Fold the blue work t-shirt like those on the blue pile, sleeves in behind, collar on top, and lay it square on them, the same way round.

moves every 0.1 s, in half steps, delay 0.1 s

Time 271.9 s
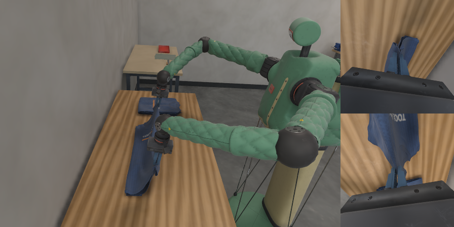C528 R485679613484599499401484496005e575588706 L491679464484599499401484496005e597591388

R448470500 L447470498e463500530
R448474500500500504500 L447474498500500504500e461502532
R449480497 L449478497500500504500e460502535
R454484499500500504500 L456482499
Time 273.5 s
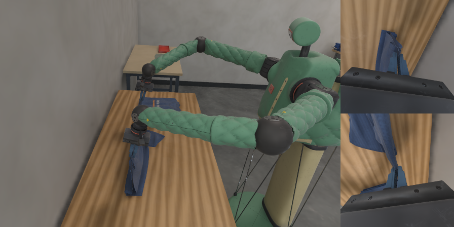C528 R462671613479598499402479496005e567587696 L468671463479598499402479496005e586590398

R502498500
hold
hold
L504496500
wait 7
R506502501 L504502502
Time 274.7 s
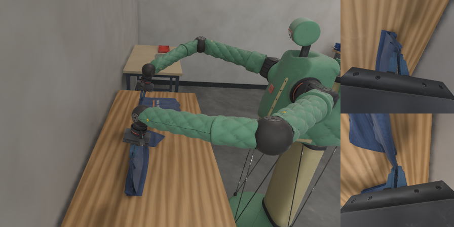C528 R462671613479598499402479496005e567587696 L468671462479598499402479496005e586590398

R508508503 L508510501e485508514
R512516503 L512516501500498502500
R514520502 L514518500
R520528502500500502500 L520528500500500502500
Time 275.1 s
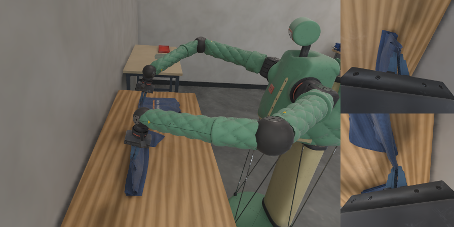C528 R463675613479598499402479496005e567588697 L469675462479598499402478495005e587591397

R522532502 L522534502
R526538501500500502500e496520496 L526538501500500502500
R528542503498500504500e496518496 L530542499
R533544504e498524500 L532542500498500504500e498520500
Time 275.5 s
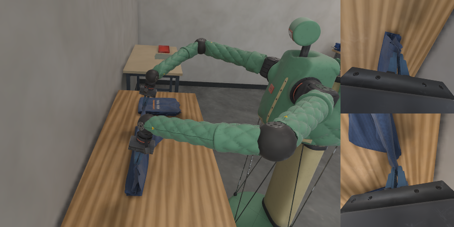C528 R468684613477597499403477496005e568591699 L474684463477597499403477496005e589595394

R533540504500500504500 L532542500e496520502
R536542502500500504500 L535540504500500504500e498522500
R536542502500500504500 L538542502500500504500e504524496
R536538502498500504500 L538536502500500504500
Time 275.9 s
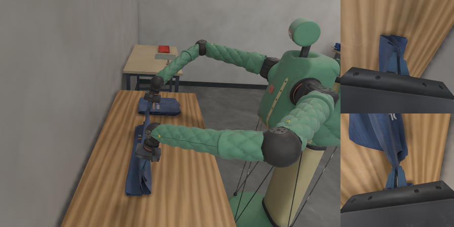C528 R476694613474597499403474496005e571594702 L482694463474597499404474496005e592597391

R541540504498500504500 L540538502500500504500
R539536504500500504500 L538536502500500504500
R540538502500500504500 L540538502498500504500
R540538502500500504500 L540538502498500504500
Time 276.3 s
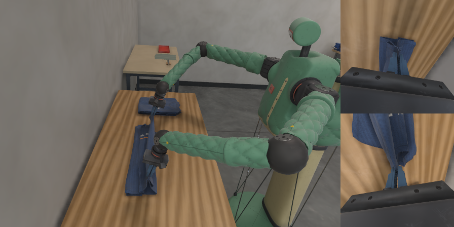C528 R484703614471596499404471496005e573599705 L490703463471596499404471496005e596601388

R541538504498500504500 L539536504500500504500
R541536504498500504500e500520502 L540536502500500504500
R541538504500500504500 L542538501498500504500
R540532502500498504500 L541534504501500506500
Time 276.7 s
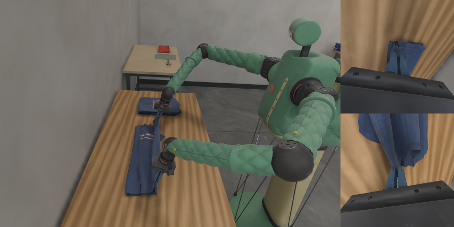C528 R492711614468595499405468496005e576602708 L499711464468595498405468496005e600605385

R545534503500500504500 L543534503501500506500e508518495
R547530503499500506500 L546530501e508514495
R544526501 L544524501498500504500e508516495
R545522503500500504500 L545522503e508518495
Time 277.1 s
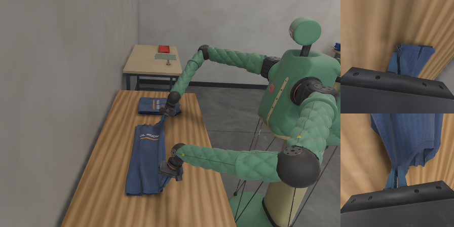C528 R502718615465594498406465496005e579606711 L508718464465594498406465496005e604608383

R543516503 L543516503500500502500e506514497
R538514502500500502500 L538512502500500502500
R534510500 L534510502
R528508503500500502500 L528508501500500502500
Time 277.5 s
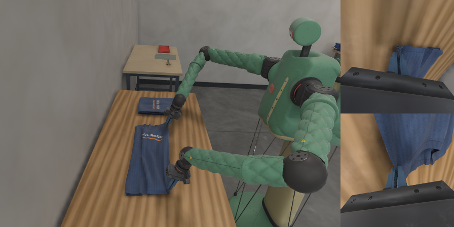C528 R508720615464593499407464496005e582609714 L514721464464593498407464496005e608610380

R525506503 L524506501500500502500
R520506502500500502500 L520504500
R514502500 L516502500
R508500501
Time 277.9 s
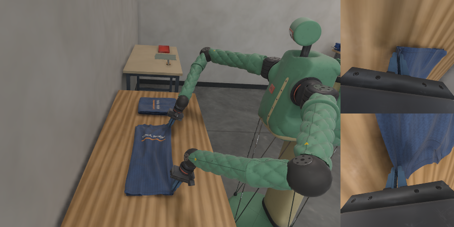C528 R512722615463593499407463496005e583610715 L519722464463593499407463496005e610611379

L504498502
hold
R502496500
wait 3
R504496500
hold
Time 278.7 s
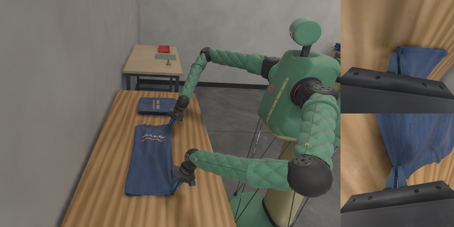C528 R513722615463593499407463496005e583610715 L519722464463593499407463496005e610611379

L502498500500500502500
hold
hold
L502496502
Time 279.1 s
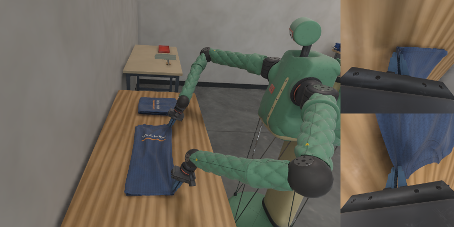C528 R513722615463593499407463496005e583610715 L519722464462593499407462496005e611612379

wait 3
R504498502 L504496500498500500500
L506498499
R506498503 L508498499
R508500503 L508498499
R510500503 L508498499
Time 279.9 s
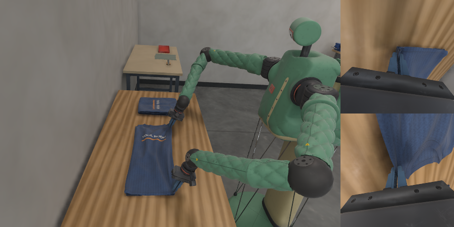C528 R513722615463593499407463496005e584611716 L520722464462593498407462496005e611612378

R510500503 L510498499
R510498503 L510498499
R508498503e493498495 L510498499
R508500503e493500495 L508498499
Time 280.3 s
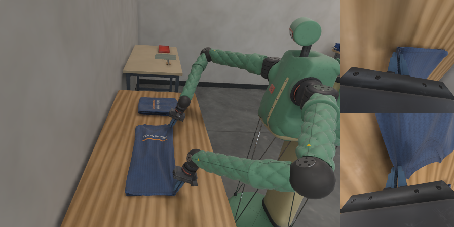C528 R515722616463593499407463496005e585611716 L521723464462593498407462496005e612612378

Re493502495 L506498499
R504498502
hold
hold
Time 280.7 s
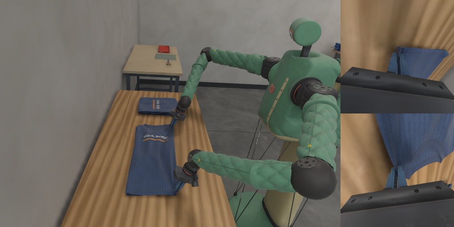C528 R516723616463593499407463496005e585610717 L522723464462593498407462496005e613612377

hold
R502496500498500500539 L502496502500502500539
R502494500 L502494502
R502494502 L502494500
R502494502 L502494500
R502494500 L502494500
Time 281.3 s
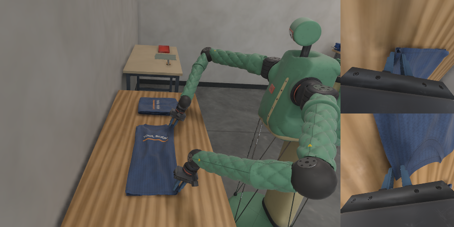C528 R516722616463593498407463496044e585610717 L522722464463593499407462497044e613612377

R502494500 L502494500
hold
R502494502 L502494502
R508492501 L506492501
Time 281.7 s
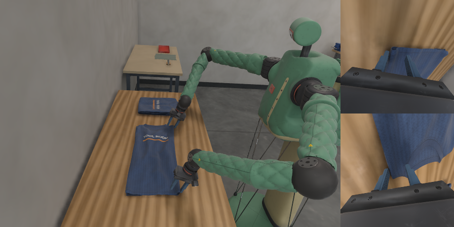C528 R516722616463593498407463496044e586610717 L522722464463593499407462497044e613612377

R514488502 L512488501
R520484502 L518484500
R523478504 L520480500
R524470501500500498500 L522476502500500498500e498486500
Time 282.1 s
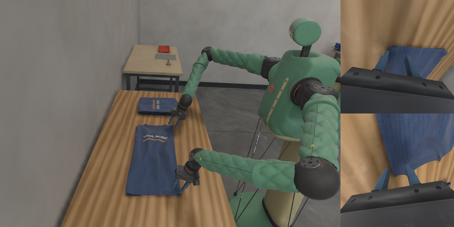C528 R519719616463593498407463496044e588609719 L524719464462593499407462497044e616611376

R524464499502500496500e498478500 L525470503500500496500
R515454492501500494500 L519462506499500494500
R504446485501502490500 L511456511501498494500
R492444479501504488500 L498452518501496492500
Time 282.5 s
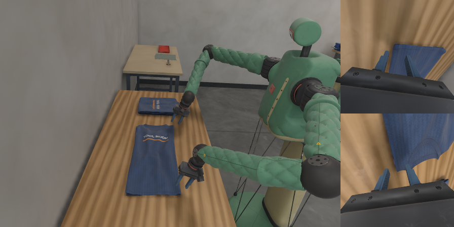C528 R523711615466594498406466496044e588604720 L528713465465594499406465497044e617607375

R481444472501508488500 L488450523501492490500
R472448467501514488500e455472461 L485454528501486488500
R470452463499518488500e451472453 L481454532501482490500
R465460460499522488500e448480449 L482460538501478490500
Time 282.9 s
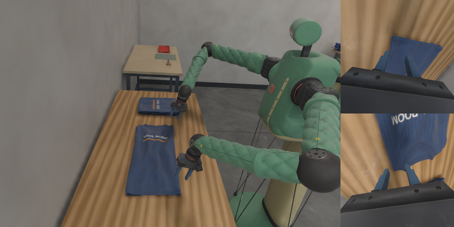C528 R518700609475597501403475504044e581598713 L525703470472596497405472489044e611602378

R463466456499526490500 L483464544501474490500
R463474452499530492500 L483470550503470490500
R460482450499530492500 L486476552503470492500
R458488448497530494500 L488482556503470494500
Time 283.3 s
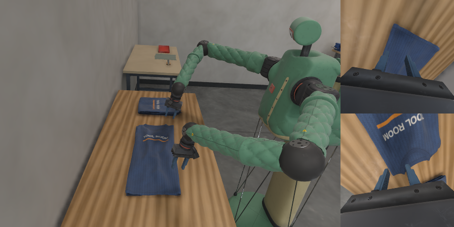C528 R508694597483599504405483526044e570596702 L521696481481598494408480467044e600601386

R460492448498530496500 L490488555501470494500e439502549
R460496448498532496500e450510431 L490492557503468494500e439502551
R460500448498532496500e452512429 L490494557503468494500
R460502448498530496500e454514429 L492498555504470496500
